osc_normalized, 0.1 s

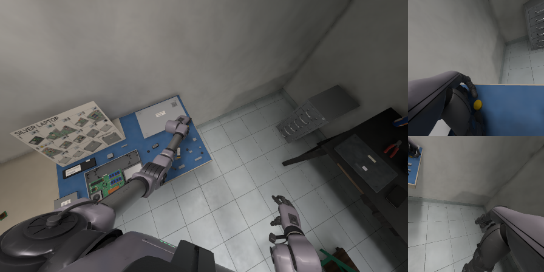R 230 -330 976, 0 0 -100, 100 0 0, 96, tips 15 -12 123, 26 105 124, 5 106 125, -16 106 122, -40 102 103. L 578 274 802, 3 0 -100, -100 5 -3, 17, tips 16 -24 109, 23 -68 110, 5 -44 74, -11 -40 66, -27 -38 60. Base. Head 19 69. Camera 213 18 1709, 34 12 -93, 32 -95 0

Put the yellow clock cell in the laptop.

[0.000, 0.000, 0.000, 0.000, 0.000, 0.000, -1.00, 0.000, 0.000, 0.000, 0.000, 0.000, 0.000, 0.000, 0.000, 0.000, 0.000, 0.000, 0.000, 0.000, 0.000, 0.000, 0.000, 0.000, 0.000, 0.000, 0.000, 0.000, 0.73, 0.000, -0.016, 0.000, 0.000, 0.016, 0.000, 0.000, 0.000, 0.000, 0.000, 0.000, 0.000, 0.000, 0.000, 0.000, 0.000, 0.000, 0.000, 0.000, 0.000]
